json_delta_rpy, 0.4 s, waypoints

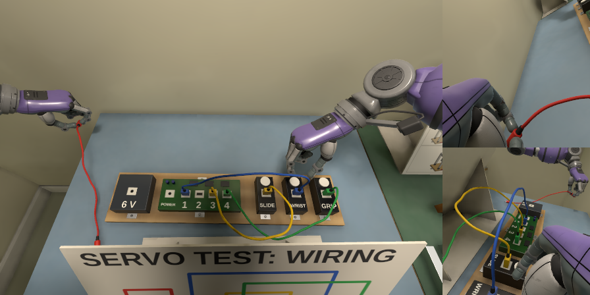R 323 -182 925, -41 4 -91, 3 100 3, 14, tips 16 27 124, 15 68 125, 6 44 74, -10 40 66. L 480 388 893, 9 -13 -99, -47 87 -15, 2, tips 17 -34 106, 18 -57 108, 6 -45 64, -10 -42 57. Base. Head 0 59. Camera 138 0 1339, 52 0 -86, 0 -100 0

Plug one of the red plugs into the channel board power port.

{"right": {"position": {"x": -0.4, "y": 0.0, "z": -0.3}, "rotation": {"roll": 0.1, "pitch": 0.0, "yaw": 0.0}, "thumb": {"thumb_x": 0.7, "thumb_y": -0.2, "thumb_z": 0.0}, "index": {"index_x": -0.2, "index_y": -0.1, "index_z": -0.2}, "middle": {"middle_x": -0.1, "middle_y": 0.2, "middle_z": -0.4}, "ring": {"ring_x": 0.0, "ring_y": 0.1, "ring_z": -0.1}}, "left": {"position": {"x": -25.6, "y": -46.3, "z": 18.4}, "rotation": {"roll": -8.8, "pitch": 13.5, "yaw": 5.5}, "grip": 0.00, "thumb": {"thumb_x": -0.2, "thumb_y": -4.1, "thumb_z": -2.0}, "index": {"index_x": 1.0, "index_y": 5.0, "index_z": -3.0}, "middle": {"middle_x": 0.0, "middle_y": -1.0, "middle_z": -1.0}, "ring": {"ring_x": 0.0, "ring_y": -1.0, "ring_z": -0.8}}, "base": {"forward": -0.1, "left": 0.0, "turn_left": 0.0}}
